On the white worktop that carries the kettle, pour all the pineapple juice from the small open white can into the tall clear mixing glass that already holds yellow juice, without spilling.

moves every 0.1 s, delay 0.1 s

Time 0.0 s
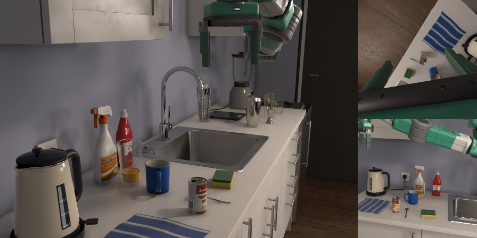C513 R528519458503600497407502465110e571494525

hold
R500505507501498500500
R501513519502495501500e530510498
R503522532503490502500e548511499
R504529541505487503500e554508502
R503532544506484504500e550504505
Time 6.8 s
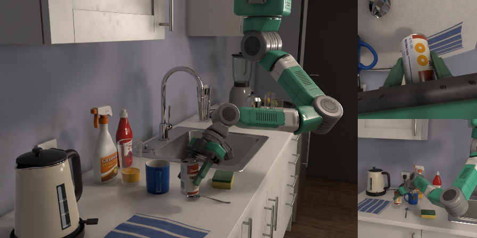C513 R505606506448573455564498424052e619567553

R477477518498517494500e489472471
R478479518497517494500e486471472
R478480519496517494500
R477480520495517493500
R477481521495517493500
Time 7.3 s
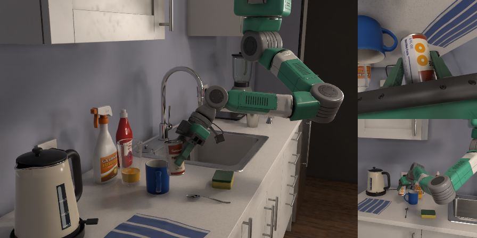C513 R494595516444576467539489409052e613554540

R476482521494516493500
R475483522493516492500
R473483523492515492500e466475480
R473484524491513493500e464475482
R474487525491511493500
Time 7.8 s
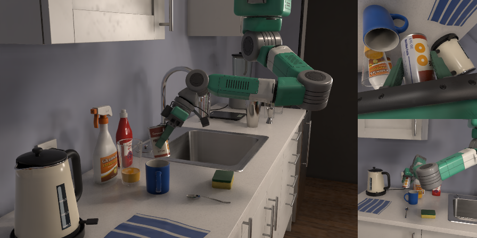C513 R482586527446580473510475404052e599542530

R474489525491508494500
R475491523491506494500
R479494521492504495500
R485497515494502496500
R493499507
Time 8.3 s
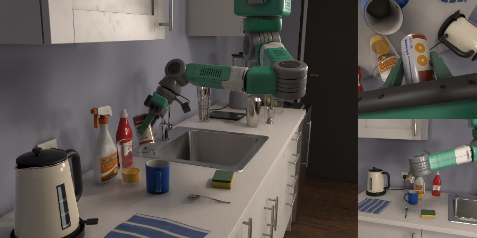C513 R470581539450581468494460409052e579535525

hold
hold
R500500500
R500500500499500500500
R499501499496503498500
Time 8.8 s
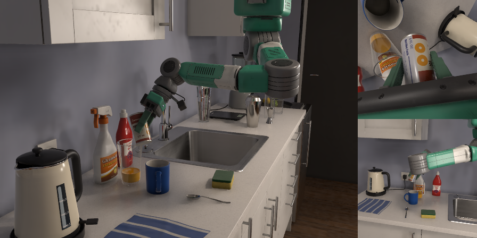C513 R468581541452581466493458410052e575534525

R497501498492506495500
R496502497489508493500
R495503497487508493500
R495504497486508493500
R495503498487508494500e484485499
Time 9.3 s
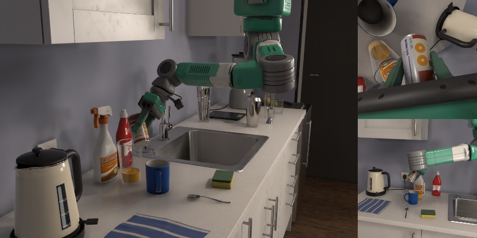C513 R466582540454579459481447418052e570530525

R496503498488508495500
R496502497489507496500
R496502497490506496500
R496502497491506497500
R497502498491505497500
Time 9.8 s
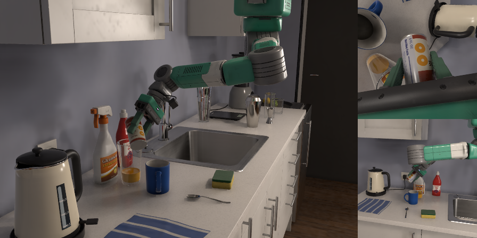C513 R464583538455573449466433434052e564524525

R498502498492505497500
R497500498492505498500
R497500498492505498500
R496500499492505498500
R496500499492505498500
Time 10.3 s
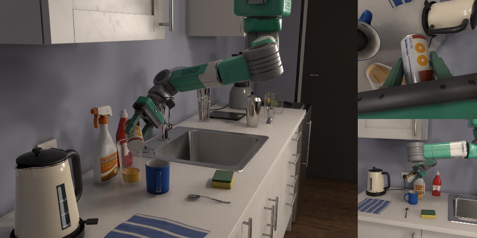C513 R463584537453567443458426448052e560522525

R497500499491505498500
R497499499491505499500
R497500499492505499500
R497500500492505499500
R496500500492505499500e491493502
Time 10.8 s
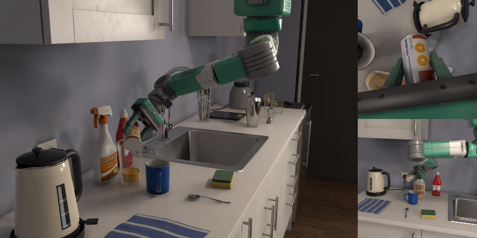C513 R461584537449560438452421463052e557520526

R496500500492505499500e491493502
R496500499492504499500e492497502
R497500500492504499500
R497499501491505499500
R497499501491505500500
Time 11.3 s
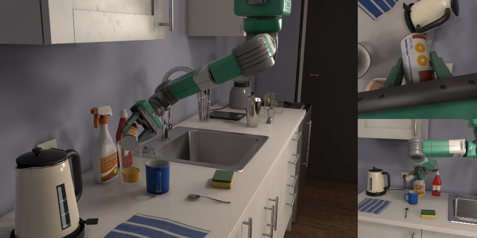C513 R459584537445552434448417478052e553518527

R496499502491505500500
R496498502492505500500
R496497501492505500500
R497496501492505500500
R497496502491505500500
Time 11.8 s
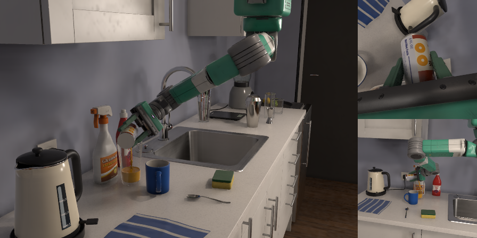C513 R457583537439542433447415496052e551517527

R497496503491505501500
R497496503492505501500
R497496502492505501500e494495502
R496495503491505501500
R496495504491505501500
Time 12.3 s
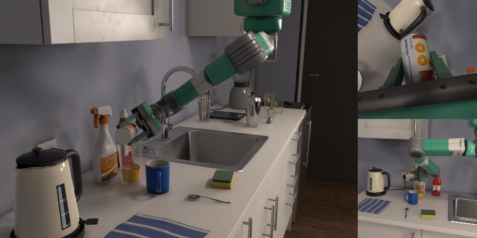C513 R456581538433531433448415513052e548516528

R497495505490506501500
R497494504489506502500
R497494506489507502500
R496494506489507502500
R498496506489506502500e505511498
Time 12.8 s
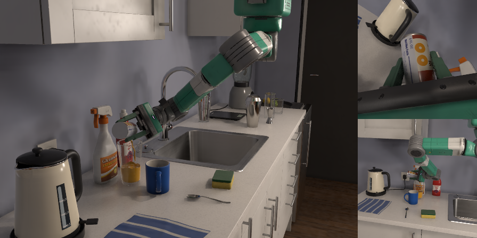C513 R454578541425517436453418533052e545515529

R498497505491505503500
R500498503495503502500
hold
hold
hold
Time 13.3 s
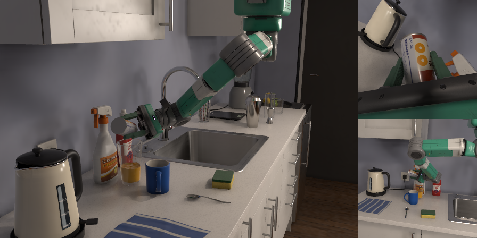C513 R453577543420507440458421546052e546518529

hold
hold
hold
hold
hold
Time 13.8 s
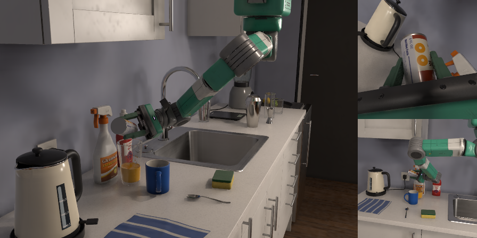C513 R453577543420507440458421546052e546518529

hold
hold
hold
hold
hold
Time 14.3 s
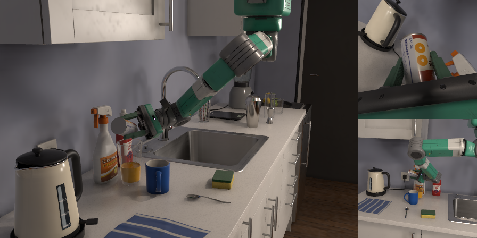C513 R453577543420507440458421546052e546518529

R501503497504497499500
R502505494509494498500
R503507492514492497500
R504507492516491497500
R506508492517490497500
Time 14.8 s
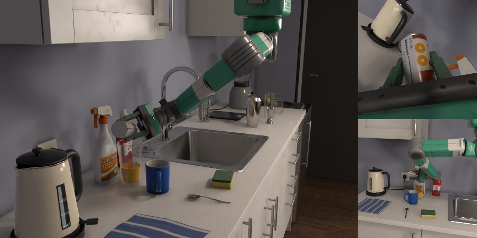C513 R454579541425516436454418534052e547519529

R506509493518490498500e510504497
R507509493518489498500e508504498
R507508494518489499500
R508506496518489499500
R508504497518490500500
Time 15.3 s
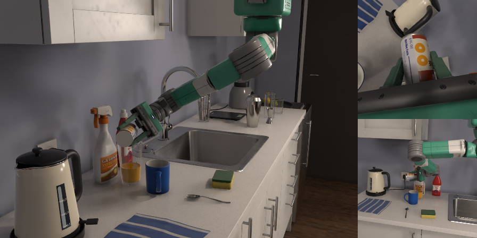C513 R457583537438539432447415499052e552521527

R507502499518490501500
R508501499518490502500
R508500501518490503500
R508500501518490503500e513505498
R512501497518492503500
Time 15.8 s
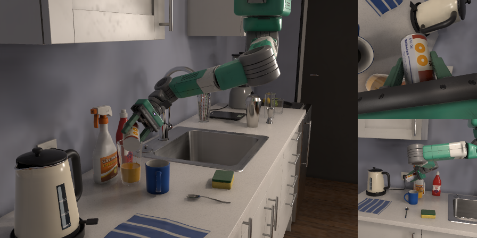C513 R461584537449559438452420463052e559526526

R518503491518494504500
R524505485519494505500
R525506484519494505500
R525506483518492506500
R524506483518491506500
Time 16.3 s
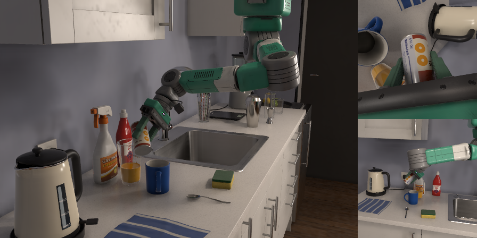C513 R470586532452574453463435434052e576529524

R522507484517489506500e536509505
R521507484516488506500
R520507486514487507500
R520508486514486508500
R519509486512486508500
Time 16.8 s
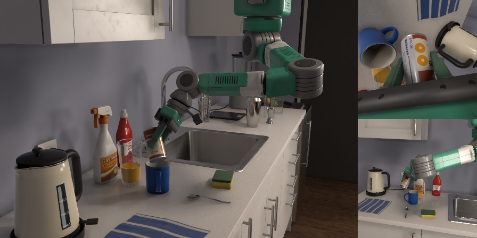C513 R481589524451580467484454413052e595535527

R518509486512485508500
R517509487511485508500
R516509487510484508500
R516510488509484509500
R516510488508483509500
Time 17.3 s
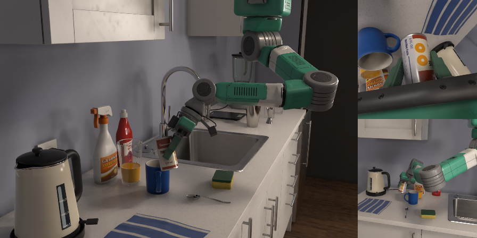C513 R490594517448580470514473405052e607546534

R516511488507483509500e517523520
R516512487506483509500e515523521
R517515487506482509500e514526523
R517517487505482509500
R518518487504481508500
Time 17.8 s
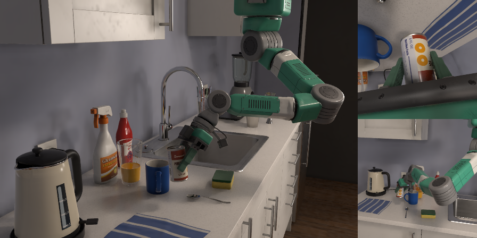C513 R498600510445576464545490411052e616558544

R521521485503481507500
R523528486501482505500
R524533486500484503500
R519531490500489501500
R512524493
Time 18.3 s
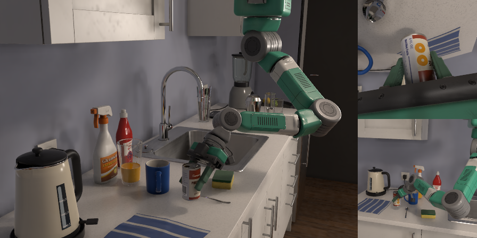C513 R508612503450572451570500429052e620573559

R506517497
R503513499e500501502
Re500499500
hold
hold
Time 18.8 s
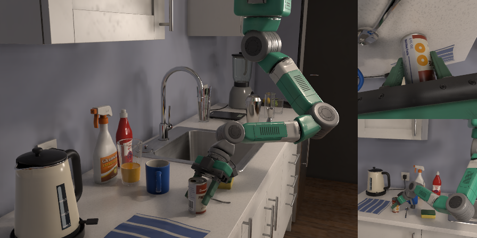C513 R512620501452572449573500432052e620575562

hold
R500500500500499500540
R500500500500499500540
R500500500500500500540
R500500500500500500520
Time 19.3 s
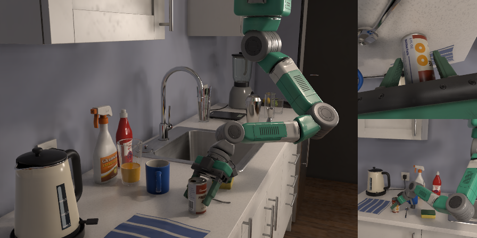C513 R512620501453572449574500432073e620575563

hold
hold
R502494502
R505484506
R509474510
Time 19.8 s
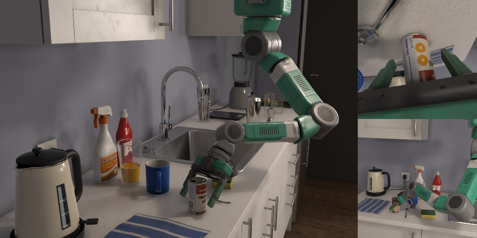C513 R512620502453572449574500432093e620575563

R512466513
R515460516e519484499
R517456518
R517455519
R517458519
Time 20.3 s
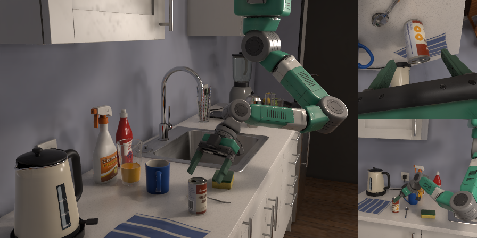C513 R518602508453572449574500432093e628569563

R515463518
R514470515
R509479511
R505490505
hold
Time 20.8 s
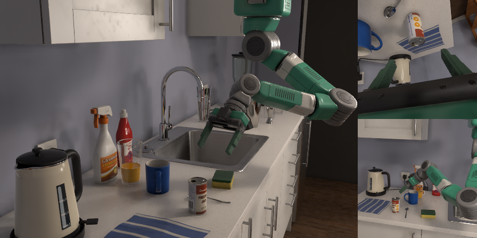C513 R526586516453572449574500432093e636563565

hold
hold
hold
hold
hold
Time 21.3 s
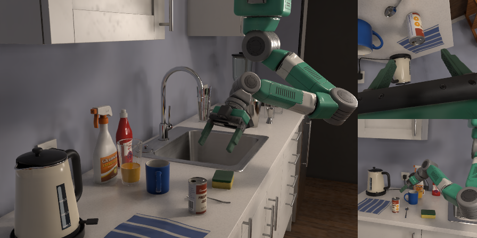C513 R526585517453572449574500432093e636563565

hold
hold
hold
hold
hold
